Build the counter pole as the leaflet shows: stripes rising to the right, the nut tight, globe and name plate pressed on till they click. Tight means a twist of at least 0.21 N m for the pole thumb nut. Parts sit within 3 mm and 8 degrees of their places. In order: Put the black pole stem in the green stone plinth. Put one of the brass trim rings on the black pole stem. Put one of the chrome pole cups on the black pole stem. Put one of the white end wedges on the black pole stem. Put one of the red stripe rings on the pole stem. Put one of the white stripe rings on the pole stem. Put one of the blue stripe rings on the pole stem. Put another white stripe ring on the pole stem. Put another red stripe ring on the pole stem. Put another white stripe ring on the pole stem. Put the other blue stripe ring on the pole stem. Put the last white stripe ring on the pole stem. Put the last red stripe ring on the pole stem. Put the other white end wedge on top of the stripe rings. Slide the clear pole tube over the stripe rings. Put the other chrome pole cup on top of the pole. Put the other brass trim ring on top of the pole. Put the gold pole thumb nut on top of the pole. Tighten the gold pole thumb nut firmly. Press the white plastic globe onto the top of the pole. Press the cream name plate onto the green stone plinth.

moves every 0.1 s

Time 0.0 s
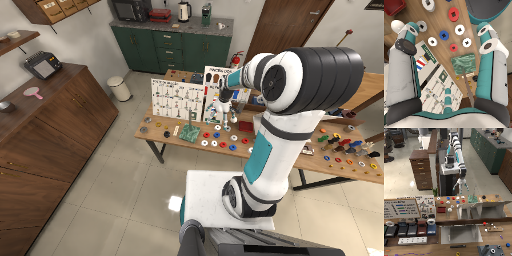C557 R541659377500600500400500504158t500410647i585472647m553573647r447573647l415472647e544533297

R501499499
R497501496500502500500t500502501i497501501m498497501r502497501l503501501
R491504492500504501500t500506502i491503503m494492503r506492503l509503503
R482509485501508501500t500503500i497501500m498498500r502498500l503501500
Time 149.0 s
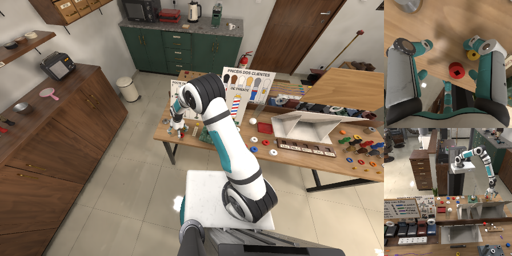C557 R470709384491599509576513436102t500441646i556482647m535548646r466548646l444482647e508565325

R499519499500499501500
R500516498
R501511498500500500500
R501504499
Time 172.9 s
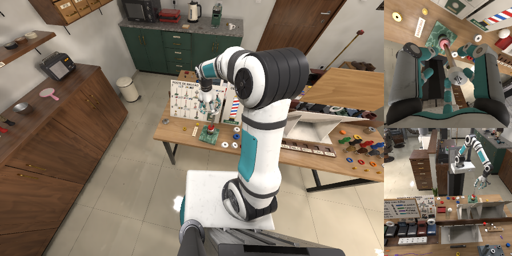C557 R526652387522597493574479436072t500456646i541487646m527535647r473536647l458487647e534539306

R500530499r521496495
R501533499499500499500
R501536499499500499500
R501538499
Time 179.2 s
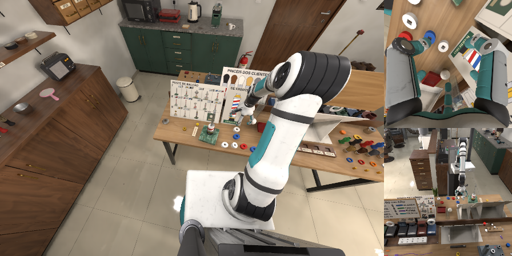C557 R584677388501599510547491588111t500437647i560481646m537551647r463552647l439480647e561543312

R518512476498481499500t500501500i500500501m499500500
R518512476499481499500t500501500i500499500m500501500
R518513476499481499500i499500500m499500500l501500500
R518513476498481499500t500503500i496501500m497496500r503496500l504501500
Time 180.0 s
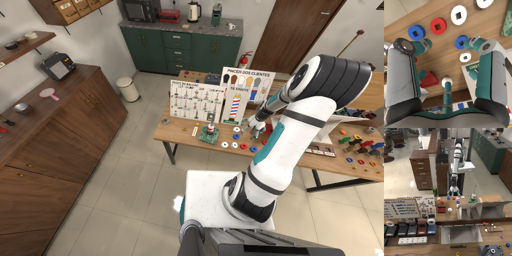C557 R599688368499600505491495599105t500439647i558481647m535549647r465549647l442481647e571545310

R517513476498481499500t500499500i500500499m501501500r499501500l500500499
R517513475499481499500t500501500l501500500
R517513476499481499500t500501500
R517512477498481498500
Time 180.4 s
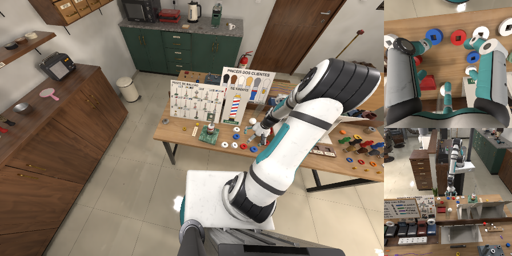C557 R606694358499600503463497593106t500439647i558481646m536550647r464550647l442481647e576547309

R517512477498481498500i499500500m500499500
R517513475498481499500i500500501r501499500
R518513475498481499500
R518513477499481499500m499500500
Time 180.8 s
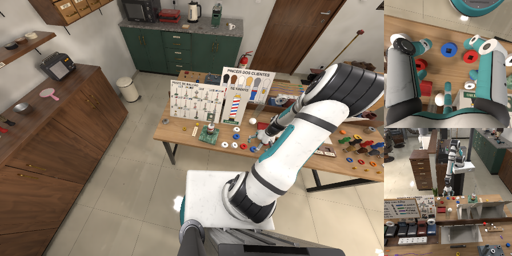C557 R614700348500600500438500579106t500439647i558481647m536549647r464549647l442481647e582549308

R516513479499483499500
R513512483499486499500t500501500i499500500m499499500l501500500
R509512487499490499500
R505510493499495499500m500499500
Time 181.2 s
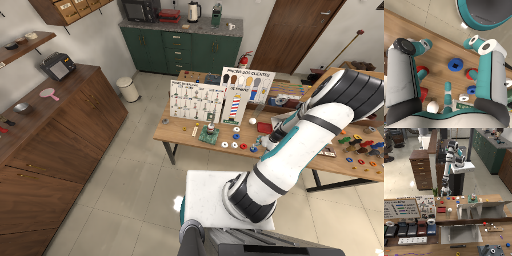C557 R620706341501600499423501564105t500440647i557481647m535549647r464549647l443481647e588552308

R502506497
hold
R499500499
hold
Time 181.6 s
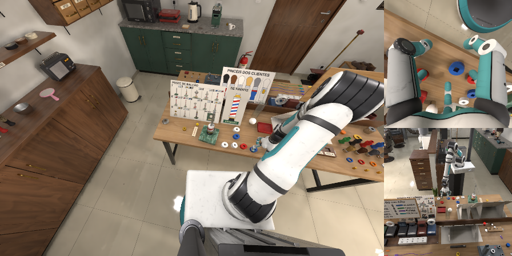C557 R620708341501600498422502563104t500440647i557481647m536548647r464549647l443481647e589554309

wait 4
R499499500
hold
R499499499
hold
hold
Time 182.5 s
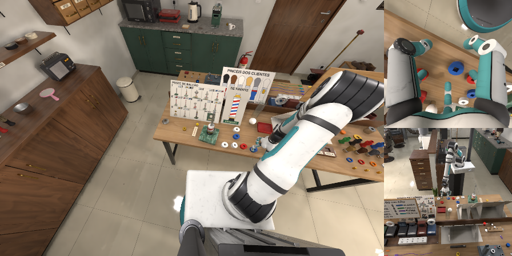C557 R620708341501600498422502563104t500440647i557481647m536548647r465549647l443481647e588554309

R499504499
R499510499501499500500
R500516500
R501519499
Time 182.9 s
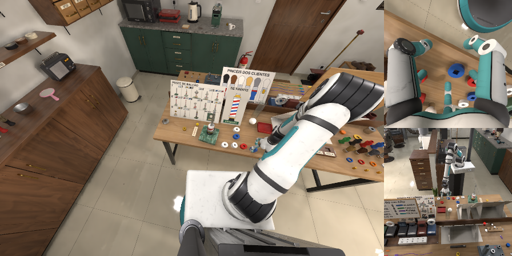C557 R620712341501600499422502562104t500440647i557481647m536548647r465549647l443481647e590556311

R500516499
R499510499
R499504499
hold
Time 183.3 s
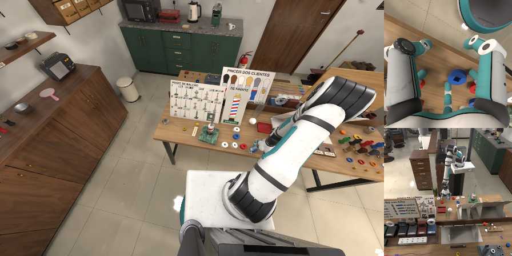C557 R620717341501600499422502562104t500440647i557481647m536548647r465549647l443481647e592560313

hold
Rt500502500i499501500m499499500r501499500l501501500
Rt500505500i496502500m497496500r503496500l504502500
hold
Rt500504500i496501500m497497500r503496500l504501500
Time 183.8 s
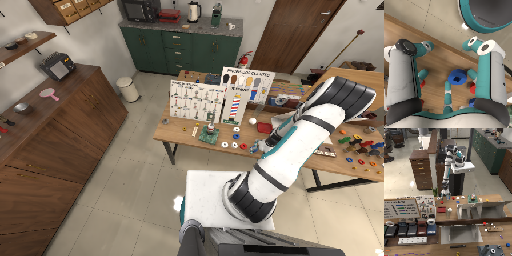C557 R620717341501600499422502562096t500444647i554483647m533545647r467546647l446483647e593560313

Rt500504500i495501500m497496500r503496500l505502500
Rt500501500i499500500m499499500r501499500l501500500
Rt500503500i497501500m498497500r502497500l504501500
R499499500t500506499i492503499m495493499r505493499l508503499
R498500500t500503500i497501500m498498500r502497500l503501500
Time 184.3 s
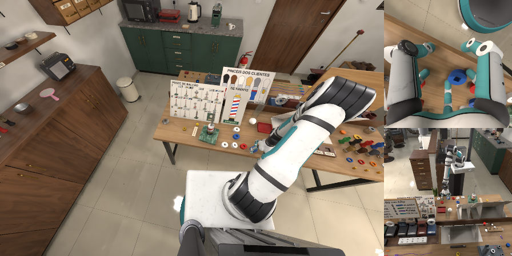C557 R620717341501600499422502562087t500449646i550484647m530542646r470542647l451484647e592560313

R498500501t500504500i496501500m497497500r503497500l504501500
R498499500t500504500i495502500m500501500r500501500l504501500
R498499500t500505500m500501500
Rt500501500i499500500m499499500r501499500l501500500
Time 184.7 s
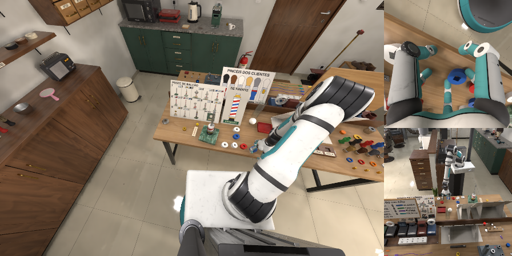C557 R619717341501600499422502562081t500454646i544486647m530540646r470540646l456486646e592560313

Rt500502500i496501499m495494499r505494499l504501499
Rt500505499i492503498m492490498r508490498l509503498
Rt500507498i489504497m492490497r509489497l511504497
R500499499
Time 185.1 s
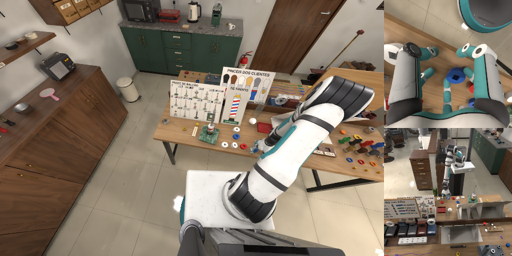C557 R619717341501600499422502562069t500459645i537488645m528533646r472533646l463488645e592560314

R500497499t500497501i505498502m497503501r502503501l495498502
R500495499t500496502m498504502
R500491499m497505502r502506502
R500488499m496503501r504504501
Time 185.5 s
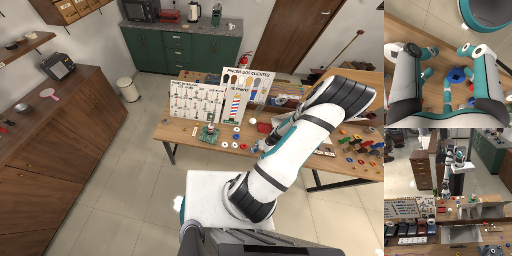C557 R619715341501600499422502562074t500456647i541487647m529536647r472536647l459487646e591559313

R500487498m495502500l499500500
R499488498500499500500m494501500r505501500
R499493499m494500499r505500499
Rm494499499r506499499
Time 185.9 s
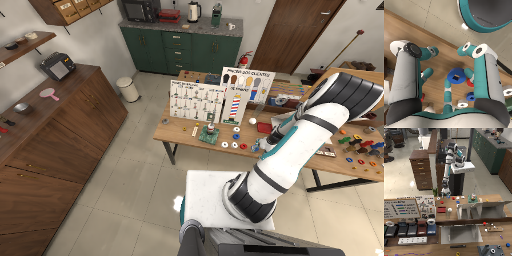C557 R619711341501600499421502562076t500456647i542486647m528538648r472538648l459486647e590556311

Rm494498499
R500499499m493498499r507498499
Rm493497498r507497498
Rr508497498
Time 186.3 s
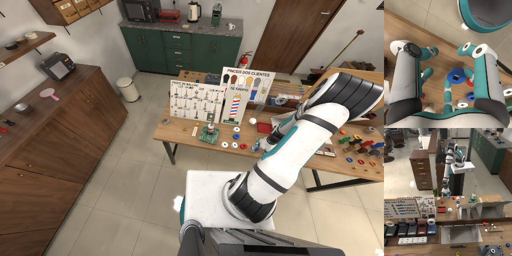C557 R619711341501600499421502562075t500456647i542486647m528537647r472537647l459486647e590556311

Rm492497498r508497498
Rm492497498
Rr508497499
R498496500m491498498r509497499
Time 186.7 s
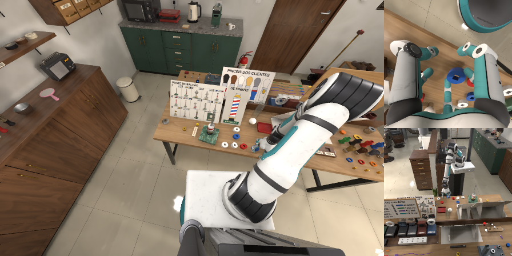C557 R619711341501600499421502562074t500456647i542486647m528536647r472536647l459486647e590556311

R495490501500501499500m491498498
R489480503500501498500m490498498r509497498
R480470507500501498500r510497498
R472462510499502497500
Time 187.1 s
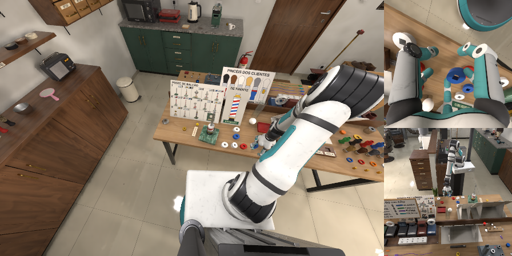C557 R613701344504600499422504563073t500456647i542486647m528535646r472535647l459486647e583550308

R468458512499502496500m489498499
R466457513499502495500r511498498
R465458513499502496500
R464458513499502496500
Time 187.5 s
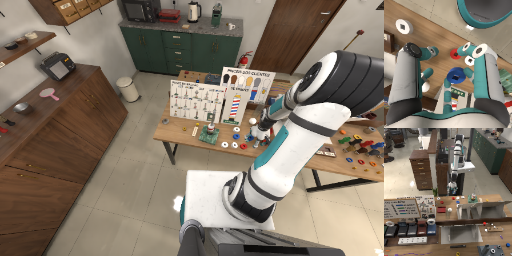C557 R599683350511599497425511565073t500456647i542486647m528535647r473535647l459486647e567538301

R464457513498502496500m488498498r512498498
R464456514499502496500
R465456514499502496500
R465457514499502496500m487498497
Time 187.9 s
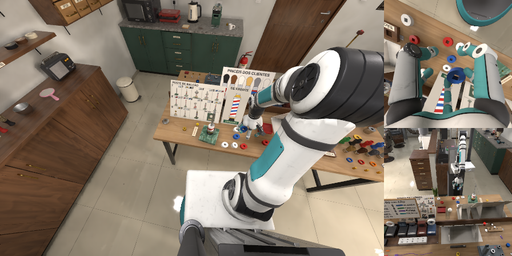C557 R584664356519598495428517567073t500456647i542486647m528535647r473536647l459486647e554532290

R465458514498502497500r513498498
R465458514498503497500
R465458514498503496500m487499497
R464460515498502496500m486499497r514498498
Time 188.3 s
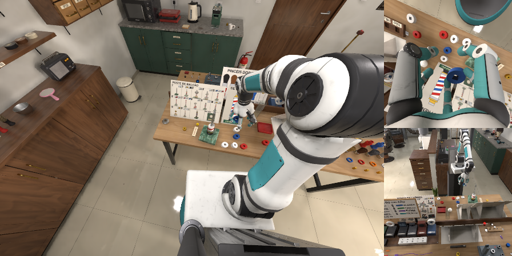C557 R569647362525596492432524570073t500456647i542486647m527535646r472536647l459487647e548529283

R461465515498502496500r514498497
R458471516499502497500
R454477518499502497500r515498497
R455483519498502496500m485499497r515498497
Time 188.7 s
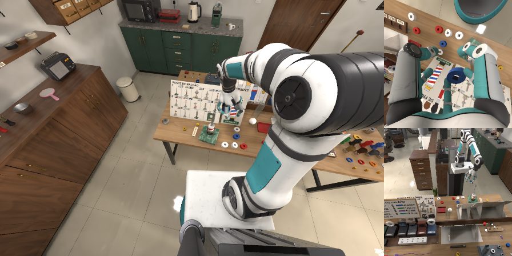C557 R550635369530595489436529571073t500456647i542486647m527536646r473536647l459487647e543529285

R460489517498502497500
R470495513499501498500r515498497
R483500507m484499497r516498497
R494504502500500500500
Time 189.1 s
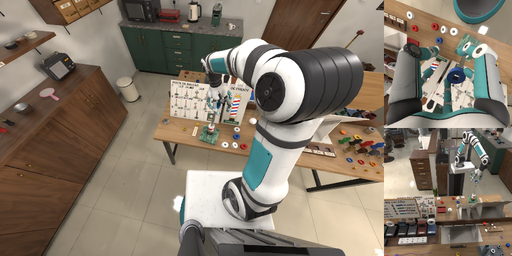C557 R539633374534593487438532571073t500456647i542486647m527536646r473536647l459487647e539532291

R500504499
R501503499
Rm483498497
Rr517497497
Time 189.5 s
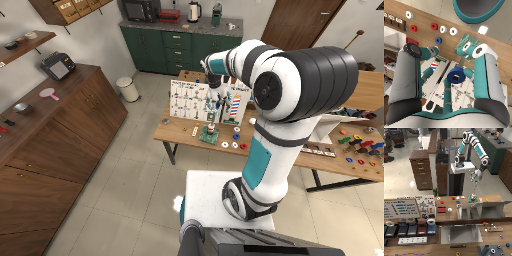C557 R538635374533593487438532571073t500456647i542486647m527536647r473536647l459487647e539532293

hold
hold
Rm482498497
Rr518497497
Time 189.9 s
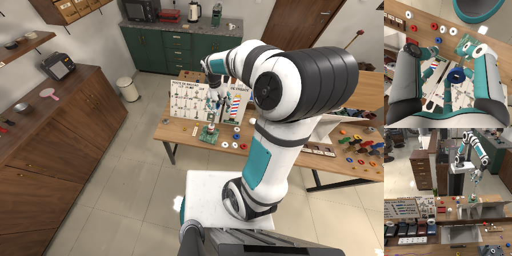C557 R539635374533593487438532571073t500456647i542486647m527537647r473536647l459487647e539532293

hold
Rm482497496r518497496
Rm481496496
Rr518497496
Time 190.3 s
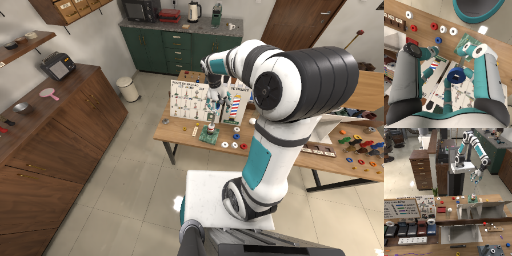C557 R539635374533593487438532571073t500456647i542486647m527537647r473536647l459487647e539532293

R502499498
R503499498m480496495r519497496
hold
Rm480495495r519497495
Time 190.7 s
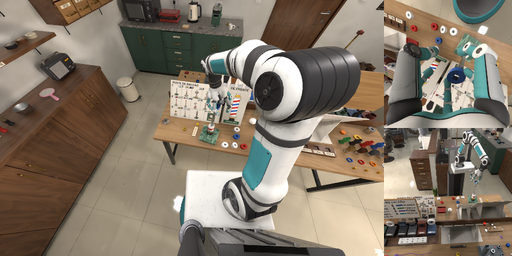C557 R539635374533593487438532571073t500456647i542486647m527536647r473536647l459487647e539532292

hold
hold
R501502499499501501500
R500506499498502502500m479495494r520498495
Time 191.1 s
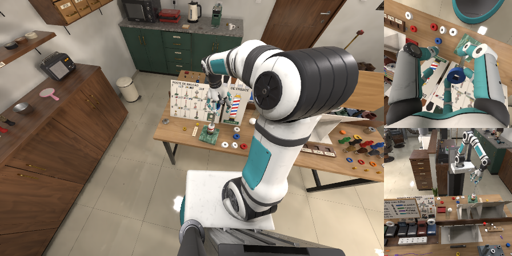C557 R539636374532594486438532572073t500456647i542486647m527536647r473535647l459487647e539532293

R501513500498502502500
R501519500498502502500
R501524499499501502500
R501525498m479495494
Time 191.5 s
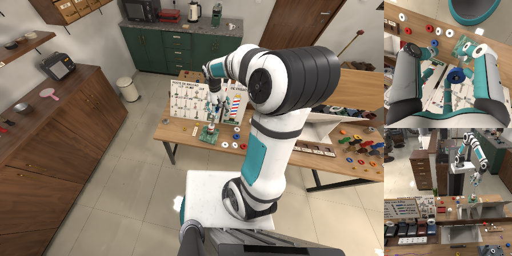C557 R539645374530594483439533572073t500456647i542486647m527536647r473536646l459487647e538534298

R502523497503500503500r521497495
R502519498506499506500
R503515497509498509500m478495494
R503511497512498511500r522496495
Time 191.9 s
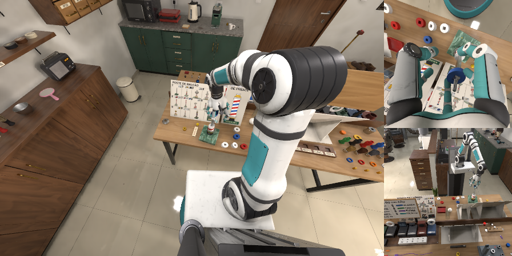C557 R539653374521598492435519574073t500456647i542486647m526536646r473536646l459487647e540534297

R503510496513498512500
R503510497513498512500
R503511497513498512500r523497496
R503512497513498512500m478495495
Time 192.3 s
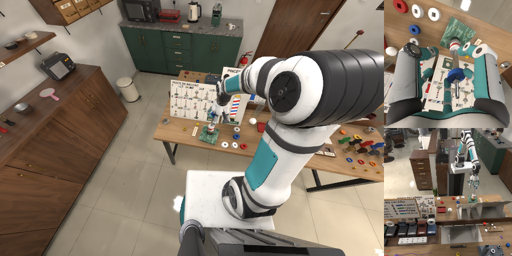C557 R539657374503599512432493573072t500456647i542486647m526535646r473535646l459487647e543531289

R503515496511498511500r524498496
R503519497510498509500r524497495
R503527497507498506500
R502534498503499503500
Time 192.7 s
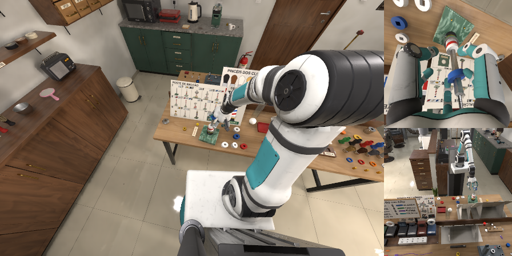C557 R540666374491596525433476570073t500456647i542486647m526536647r473536647l459487647e545530288

R502540498r525497494
R502541498
R501537497r525496494
R501531497500500500500
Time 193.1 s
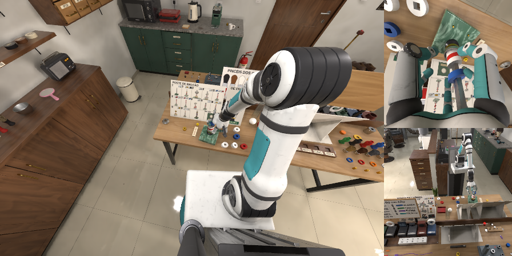C557 R540682374491596525433476570073t500456647i542486647m526537647r473536647l459487647e546536301

R501521497m478493494r525496493
R501513497t500499500i501500500m478494495l499500500
R503507496t500495500i505499500m480497495r522499494l495498500
R505505494t500492500i508498500m483500496r520503495l492497500
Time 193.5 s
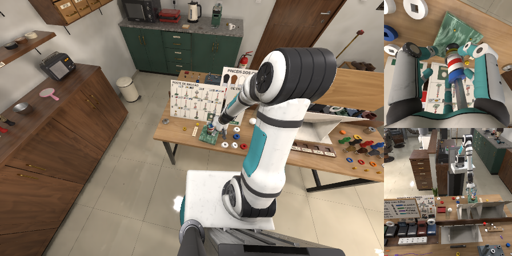C557 R540687373491596525433475570078t500454647i544486647m527539647r474539647l456486647e546538306

R506503492t500489500i510497500m485503497r517506496l490497500
R506503492t500489500i511496500m488504497r513507496l489497500
R505503493t500492500m489503498r513506497
R504502494t500501500i501499500m486498497r516500496l499500500
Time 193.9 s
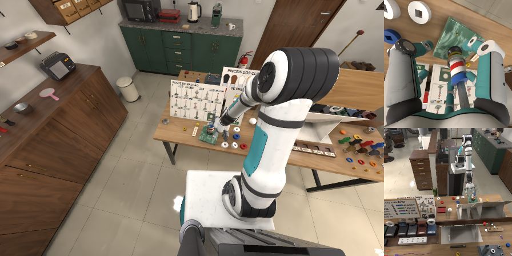C557 R542688371491596525433475570100t500442647i555482647m528551646r473551646l445482647e547538306

Rt500499500i501499500m489498498r511498498l499499500
Rt500496500i504499500m492499499r508499499l496498500
R501500497500499500500t500491500i507498500m495501500r504502500l492497500
Rm497501500r503502500
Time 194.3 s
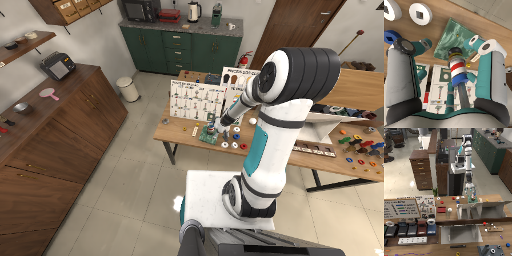C557 R543688371491596525433475570107t500437647i559481647m527554646r472554646l441481647e547538306

Rm498501500r502501500l496499500
Rt500499500m500500501r501500500
Rm502500501r500500501
Rm503499501r499500501
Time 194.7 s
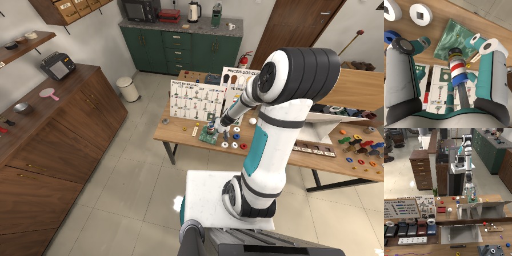C557 R543688370491596525433476570110t500435647i561480647m529554647r470555646l439480647e547538306

Rt500497500i504499500m508501501r496502501l496499500
Rt500496500i505498500m510502500r494504500l495499500
Rt500496500m509502500r492502500l496499500
Rr492500500
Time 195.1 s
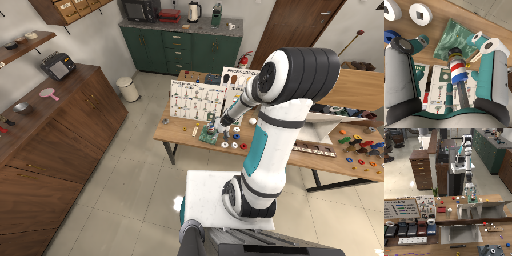C557 R542688371491596525433476570120t500431647i565479647m539555647r464557647l435479647e547538306

hold
hold
hold
R505495495
R509490491
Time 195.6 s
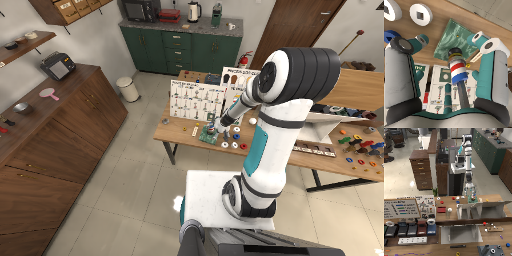C557 R543687370491596525433476570122t500431647i566478647m540556647r460556647l434479647e547538305

R515483485
R519480482500502500500
R520483485499505500500
R517490490498509500500t500501500i499500500r500499500l501500500
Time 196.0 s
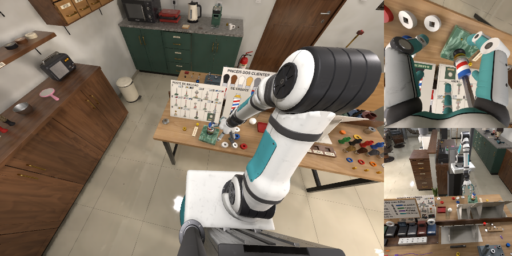C557 R550680364491596525435476572122t500431647i566478647m540556647r460556647l434479647e549533296

R513498499497513500500
R510504504497517500500t500501500
R508506508496518500500t500503500i498501500m499499500r501499500l502501500
R508506508496518500500t500507500i493503500m496494500r504494500l508502500
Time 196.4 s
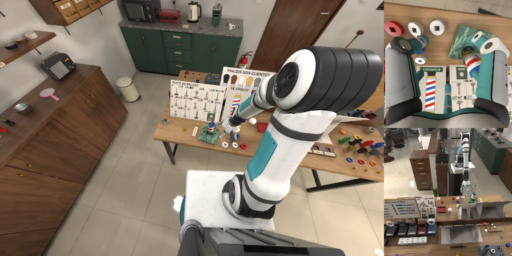C557 R555681365496598522453479586121t500432647i565479647m540556647r460555647l435479647e550534297

R508507508497519500500t500501500i499501500m499499500r501499500l501500500
R508507507497519500500t500501500i497501500m499498500r502498500l503501500
R508506507497519501500t500498500i502499500m501501500r499501500l498499500
R509506507497519501500l499500500
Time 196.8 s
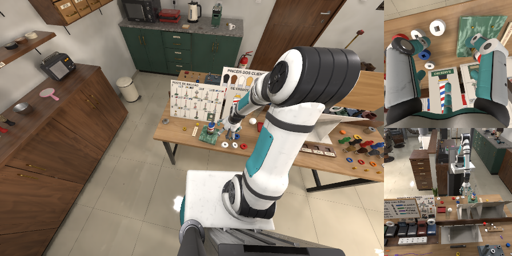C557 R558684369501599517479484596114t500435647i561480647m538553647r462553647l439480647e551537303

R509507507497518500500
R508507508497518500500t500501500i500500499r500500499
R508506507497519500500m500499500
R509506507497519500500m500500499l501500500
